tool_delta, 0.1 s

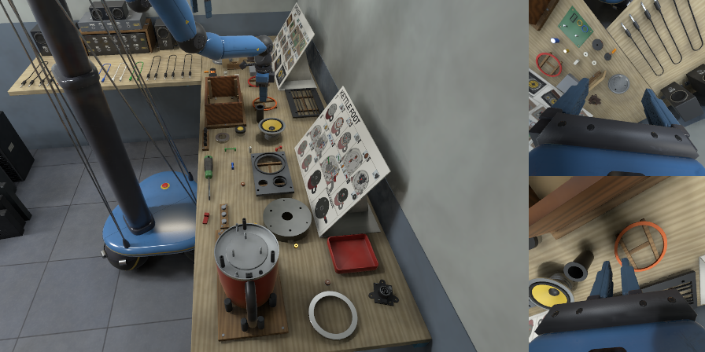R -5 763 1251, 0 100 -1, 14 1 99, 19. L -295 552 1650, 0 100 0, -71 0 70, 94. Base. Camera 841, 0 70 71, 100 0 0

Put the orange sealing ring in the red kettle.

R501502524499500501500 L499499500 B500500500
